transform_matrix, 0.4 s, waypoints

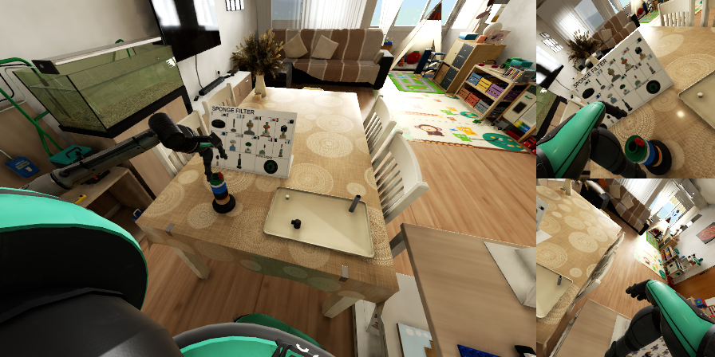R 444 -352 476, 0 0 -100, 100 0 0, 96, tips 15 -12 123, 21 106 124, 4 106 125, -13 107 122, -28 104 102. L 452 378 221, 3 -3 -100, -99 -15 -3, 96, tips 15 10 123, 23 -100 126, 7 -104 125, -10 -40 66, -22 -39 60. Base. Head 23 42. Camera 102 33 614, 64 29 -71, 39 -92 -2
right matrix: -0.001 1.000 0.002 0.444 1.000 0.001 -0.002 -0.352 -0.002 0.002 -1.000 0.476; gripper: 0.096; thumb: 0.015 -0.012 0.123; index: 0.021 0.106 0.124; middle: 0.004 0.106 0.125; ring: -0.013 0.107 0.122; little: -0.028 0.104 0.102
left matrix: 0.152 -0.988 0.031 0.452 -0.988 -0.153 -0.028 0.378 0.032 -0.026 -0.999 0.221; gripper: 0.096; thumb: 0.015 0.010 0.123; index: 0.023 -0.100 0.126; middle: 0.007 -0.104 0.125; ring: -0.010 -0.040 0.066; little: -0.022 -0.039 0.060
base: 0.000 0.000 0.000
head: 0.401 0.733

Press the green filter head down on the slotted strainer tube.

right matrix: 0.000 1.000 0.000 0.445 1.000 0.000 0.000 -0.353 0.000 0.000 -1.000 0.476
left matrix: 0.116 -0.993 0.007 0.448 -0.993 -0.116 -0.034 0.398 0.035 -0.003 -0.999 0.201; gripper: 0.061; thumb: 0.015 -0.011 0.124; index: 0.024 -0.085 0.125; middle: 0.007 -0.083 0.125; little: -0.021 -0.039 0.059
head: 0.400 0.733
